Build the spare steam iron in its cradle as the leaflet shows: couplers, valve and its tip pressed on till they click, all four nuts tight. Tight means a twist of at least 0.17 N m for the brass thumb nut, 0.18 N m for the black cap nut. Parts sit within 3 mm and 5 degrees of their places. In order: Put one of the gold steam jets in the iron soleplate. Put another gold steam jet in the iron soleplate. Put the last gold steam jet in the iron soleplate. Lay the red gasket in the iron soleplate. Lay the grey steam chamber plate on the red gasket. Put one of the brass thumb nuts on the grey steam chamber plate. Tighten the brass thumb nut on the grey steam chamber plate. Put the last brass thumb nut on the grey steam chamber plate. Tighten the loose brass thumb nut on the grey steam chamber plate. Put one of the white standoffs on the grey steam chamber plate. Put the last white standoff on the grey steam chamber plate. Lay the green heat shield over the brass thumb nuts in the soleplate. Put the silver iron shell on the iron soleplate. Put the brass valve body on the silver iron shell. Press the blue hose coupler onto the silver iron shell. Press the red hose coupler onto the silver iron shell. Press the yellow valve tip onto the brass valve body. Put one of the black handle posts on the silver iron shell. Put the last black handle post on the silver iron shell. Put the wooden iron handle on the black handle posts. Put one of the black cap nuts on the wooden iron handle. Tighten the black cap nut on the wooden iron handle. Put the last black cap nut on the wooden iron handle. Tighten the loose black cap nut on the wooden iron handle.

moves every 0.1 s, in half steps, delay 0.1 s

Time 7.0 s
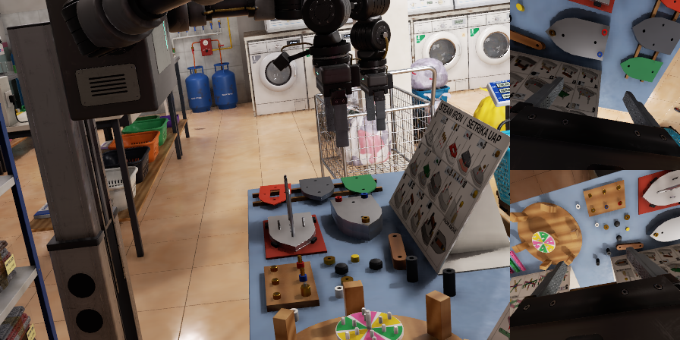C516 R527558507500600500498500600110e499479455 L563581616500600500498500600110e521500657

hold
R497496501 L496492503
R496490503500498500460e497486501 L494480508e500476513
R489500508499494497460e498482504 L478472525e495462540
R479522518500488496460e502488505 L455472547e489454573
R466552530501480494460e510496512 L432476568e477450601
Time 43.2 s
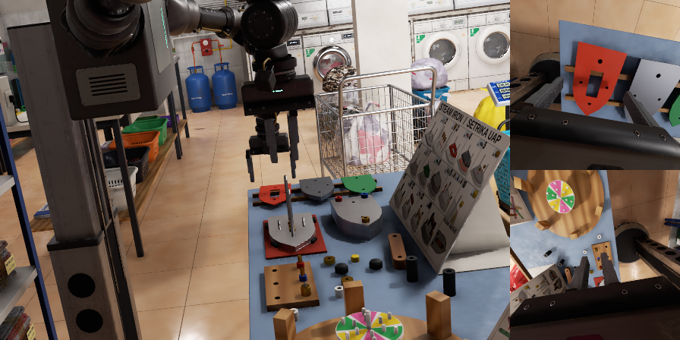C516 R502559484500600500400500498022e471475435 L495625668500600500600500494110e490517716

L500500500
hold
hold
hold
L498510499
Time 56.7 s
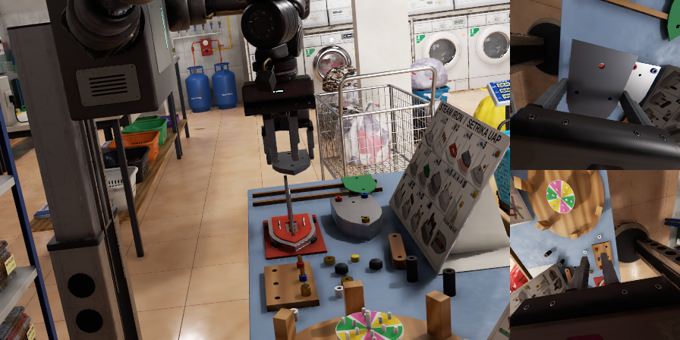C516 R503559484500600500400500498022e471475435 L507595605500600500600500502094e521499660

L480514435e501518428
L490522463e499526463
L497524485e498524486
L500516500e499510497
hold
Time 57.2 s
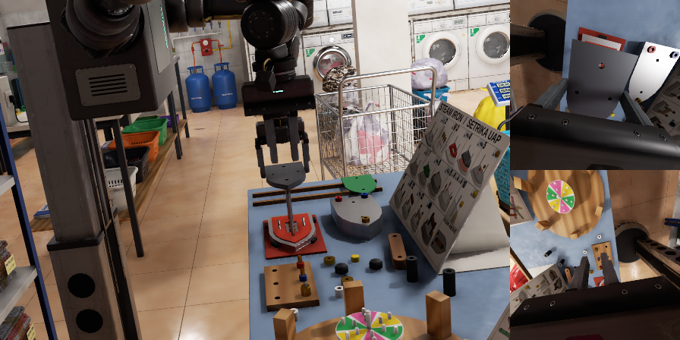C516 R503559484500600500400500498022e471475435 L503600594500600500600500502094e522504645

hold
hold
L500498500
L500502500
L500508500
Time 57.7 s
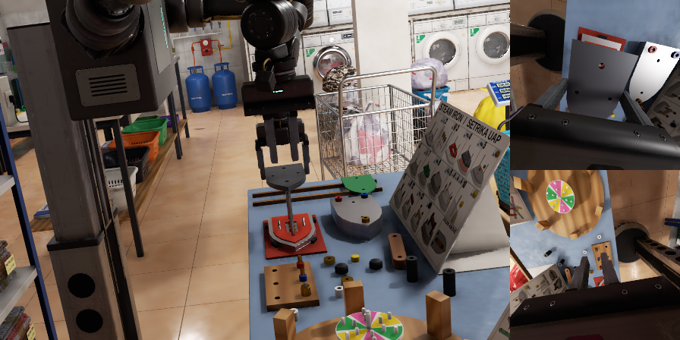C516 R503559484500600500400500498022e471475435 L503600594500600500600500502094e522504645

L500510500
L500510500
L500508500
L498496499
hold
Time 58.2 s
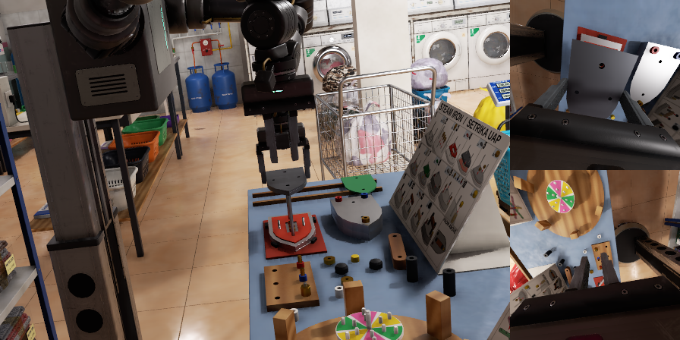C516 R502559484500600500400500498022e471475435 L504603594500600500600500502094e521506645

hold
hold
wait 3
L501500503
L503502504
L501504503
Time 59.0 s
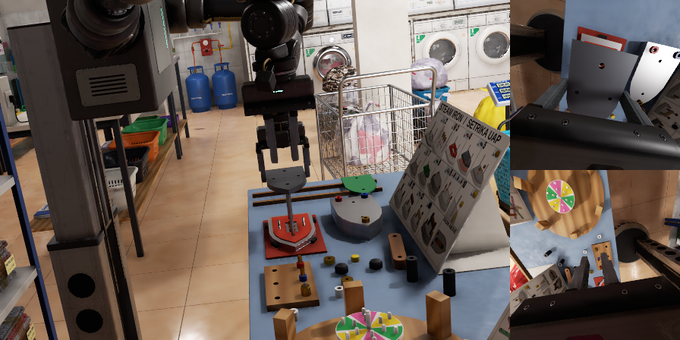C516 R503559484500600500400500498022e471475435 L504602594500600500600500502094e521506645

L500506500
L498506499
hold
hold
L500496500
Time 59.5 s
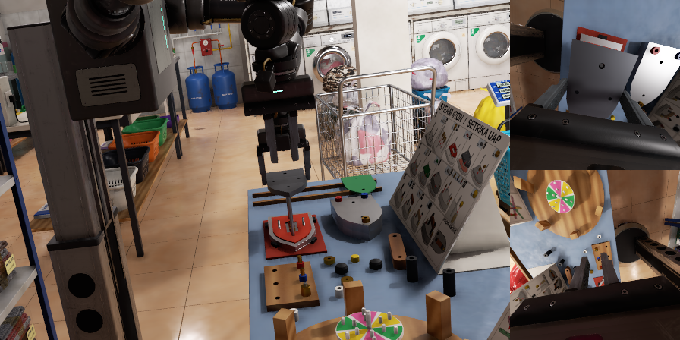C516 R503559484500600500400500498022e471475435 L504604594500600500600500502094e521507645

hold
hold
L500512500
L499528502
L499548502
L498568504
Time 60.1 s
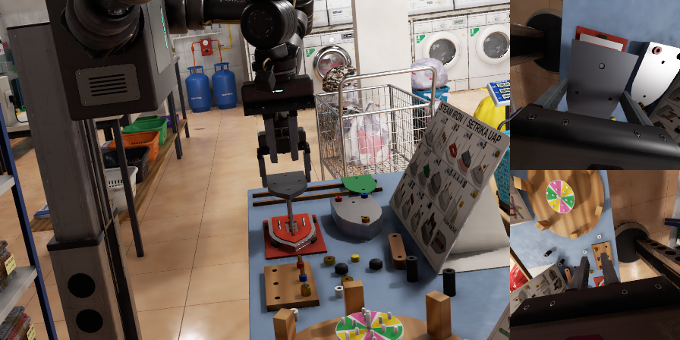C516 R502559484500600500400500498022e471475435 L504605594500600500600500502093e521509645

L501582503
L501570503
L497564501
L497558501e489540492
L497546501e491528491
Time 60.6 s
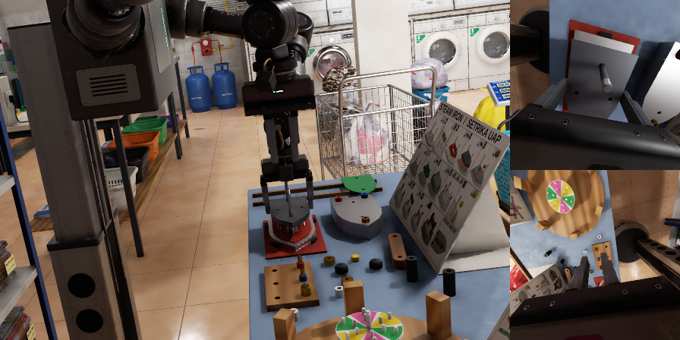C516 R503559484500600500400500498022e471475435 L504624594500600500600500502094e518522645

L499532502
L499522502
L500518500
hold
hold
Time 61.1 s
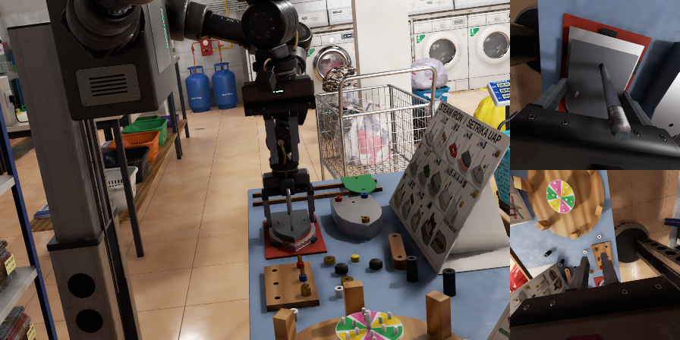C516 R503559484500600500400500498022e471475435 L504631594500600500600500502093e516528644

hold
hold
L499504502500500500514
L497504501500500500509
hold
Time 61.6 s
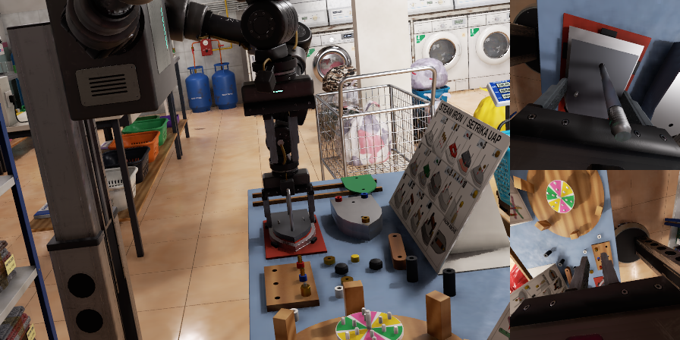C516 R502559484500600500400500498022e471475435 L504631594500600500600500502094e516528643

hold
hold
L500498500
R499496502 L500488500
R501490503 L502472501
R503496511500504500521 L502450510
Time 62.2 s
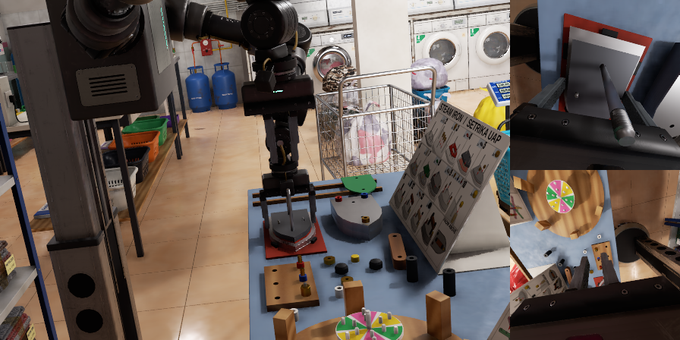C516 R502559484500600500400500498022e471475435 L503631594500600500600500502103e516528644

R507518526500508500500 L500430525
R509548543500512500500 L498430551
R512574558500514500500 L496448577e508452574
R517588567500516500500 L494468601501500503500e500462595
R519590571500518500500 L494476614e490468610
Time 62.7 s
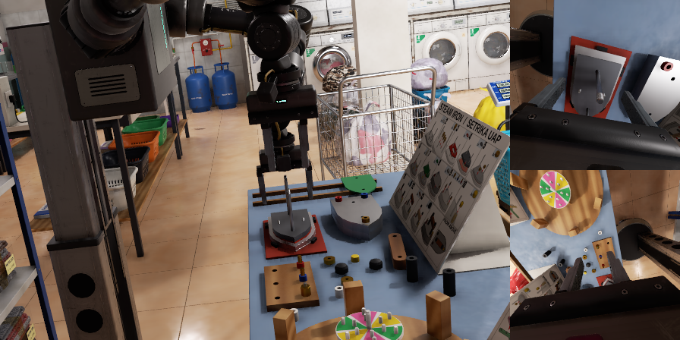C516 R504566491500600500400500505043e480476440 L503617603501600500600499502103e519517653

R520588574500520500500 L493470616e483464615
R521588576501520498500 L492454615
R519588580501518498500 L494438605
R520584583501518498500 L496428595
R522582584501518498500e565562588 L494424589
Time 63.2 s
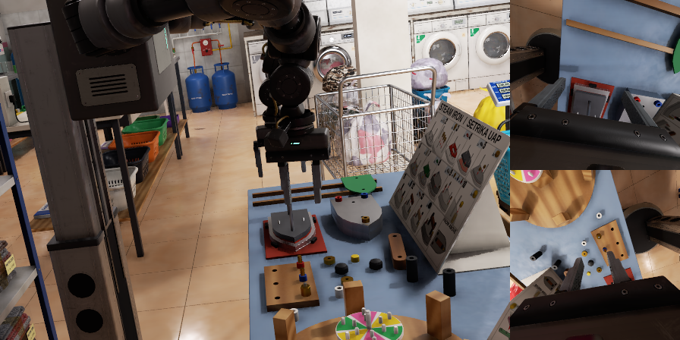C516 R510589509499600500402499521043e502489457 L502607631500600500600500502103e515507681

R524580583501518498500e555562590 L492420588
R524578583501518498500e546564589 L491420590
R526576584501520498500e538564587 L493422591
R525578585500520500500 L495420592
R526576588500518500500 L496416590
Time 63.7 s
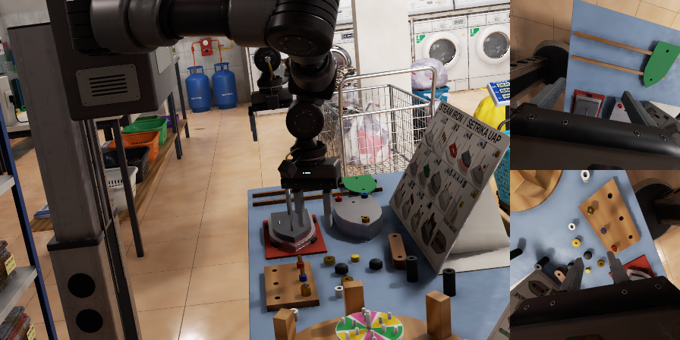C516 R515609529500600500407500536043e516504479 L501588653500600500600500502103e502490706

R520572578501516498500 L494416589e400442579
R516566560501514498500 L493416591e394450573
R511556535 L491420586e398466562
R507540517501504498500 L491428577e408478551
R503526504 L496444559e430484534
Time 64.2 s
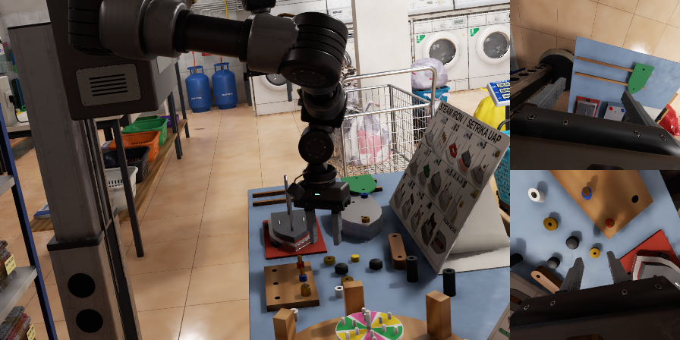C516 R520626546499600500412499548043e519519497 L499567675500600500600500502103e476477726

L499462540e457486518
L502478522e478488507
hold
hold
L500500500
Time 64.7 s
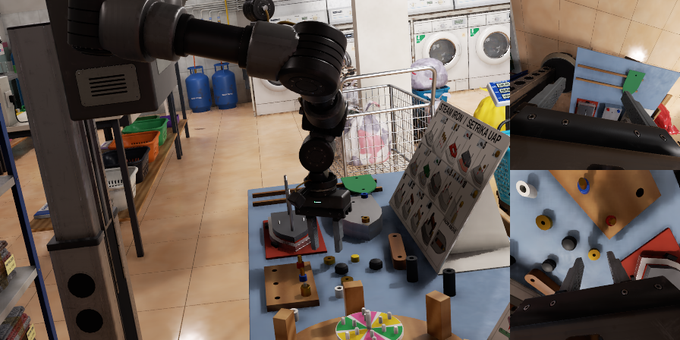C516 R521629547500600500412500548043e519522498 L499559684500600500600500502103e465474731

hold
R500500500
R502508501
R502518501
R502528501
R503534499
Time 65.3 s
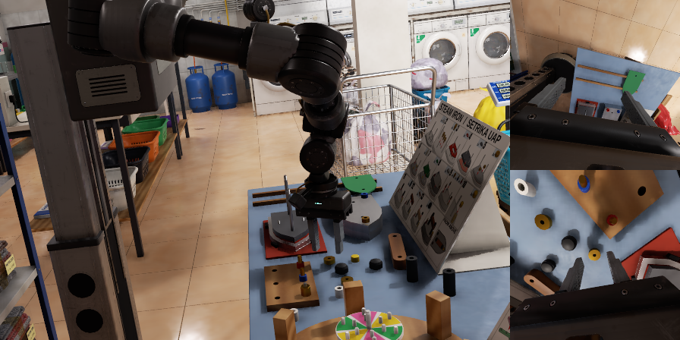C516 R521631547500600500412500548043e518523499 L499559684499600500600501502103e466474731

R502530501
R502520501
R500510500
hold
hold
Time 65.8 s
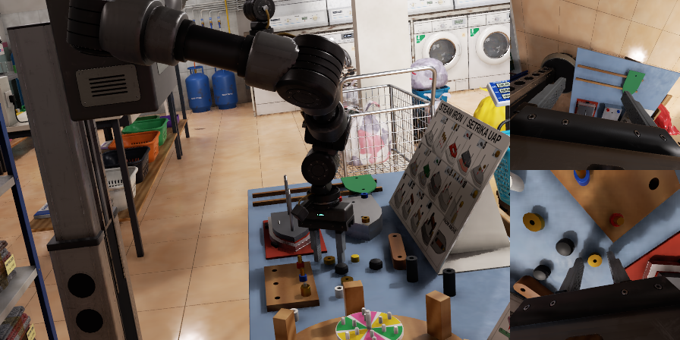C516 R522637547500600500412500548043e517527500 L499559684499600500600501502103e466474731

R500500500500500500476
hold
hold
hold
hold
hold
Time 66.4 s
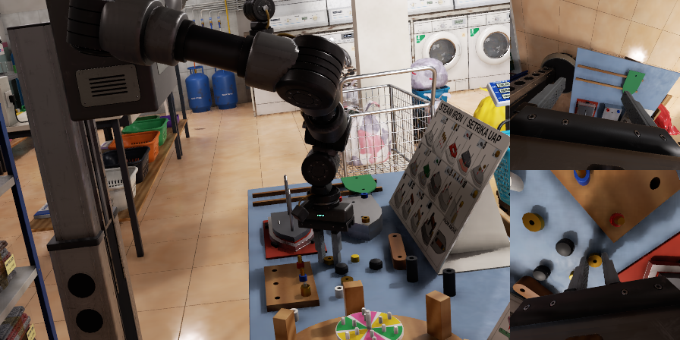C516 R522637547500600500412500548024e517528500 L499559684499600500600501502103e466474731

R498498499500500500494
hold
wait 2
R500486500
R500468500e508472497
R501436498
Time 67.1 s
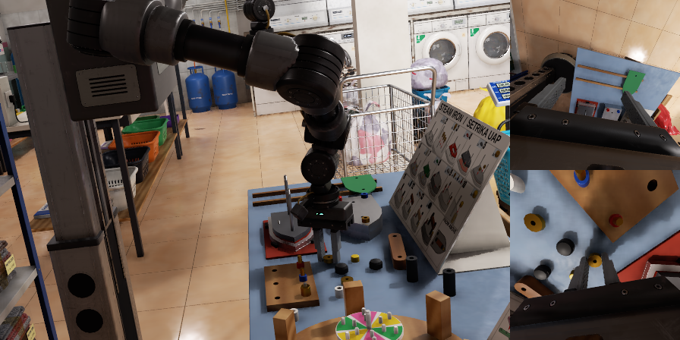C516 R521635547500600500412500548024e517527500 L499559684499600500600501502103e466474731

R500414500
R499412511500496500500
R499428527499492502500
R501456555499482502500
R504476583499474502500e515482580
